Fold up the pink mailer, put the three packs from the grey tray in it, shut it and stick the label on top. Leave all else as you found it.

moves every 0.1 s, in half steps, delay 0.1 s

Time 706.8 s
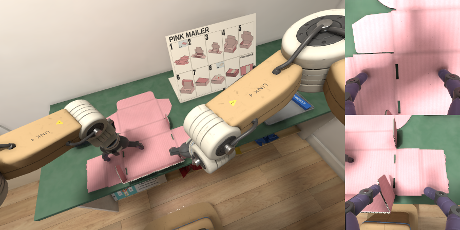C556 R500628304479588543595509529071t500454646i500542644e550541302 L438649306496599510594500534121t500569645i500432646e420552257

R448486460461558532500t500506492i500489489 L497494494
R444496459457564536500t500508489i500496494 L499462494
R444498459459562536500t500512487i500497498 L493436493502500498500
R446498457459562538500t500510491i500498500 L477428486505500494500i500499500
R446496457459562538500t500507498i500496499 L450446478509500487500
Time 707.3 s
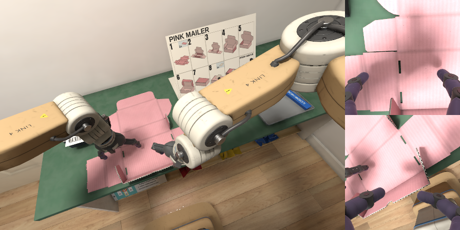C556 R484626292467592522582539459044t500468632i500529631e550543302 L435638305498599513594498534118t500568646i500433647e410544256

R448496458459560538500t500503505i500487495e524554496 L425480470512500481500
R442500459459560538500t500495504i500499500e519566490 L409498468518498474500
R436506457461558536500t500498497i500502501e505568484 L405502464518498474500
R428516462470544527500t500500494e482560479 L404502462518498474500
R423526473485524515500t500503496e456546474 L403504464520498474500
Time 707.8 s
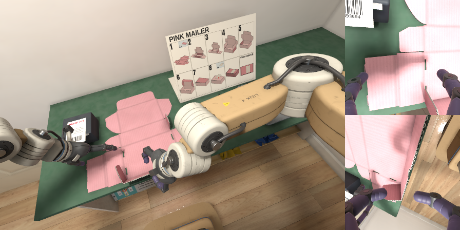C556 R466628281448584513535535413041t500469632i500526630e550559299 L412636297518595527591473533118t500567646i500433646e377544235

R440524483t500503498e456528478 L425502472516500481500
R473512490t500502500e481512490 L465498485507500489500
Re498502498
hold
hold
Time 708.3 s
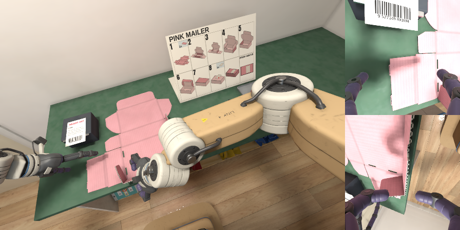C556 R458631279446583513531534411039t500471630i500527631e544562296 L402637294527590534587463531118t500567646i500433646e370546224

hold
hold
L504500500
hold
hold
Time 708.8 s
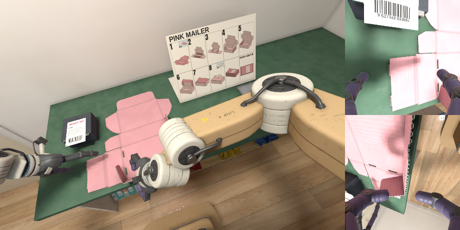C556 R458631279446583513531534411039t500471630i500527631e544562296 L402637294527590534587463531118t500567646i500433646e370546224

hold
R499522506504500504500 Lt500494500i500506500
R495548512508500505500 L502500498t500488500i500512500
R497554514510500505500 L498514500i500512500
R497550512510500505500 L496528502t500492500i500512500
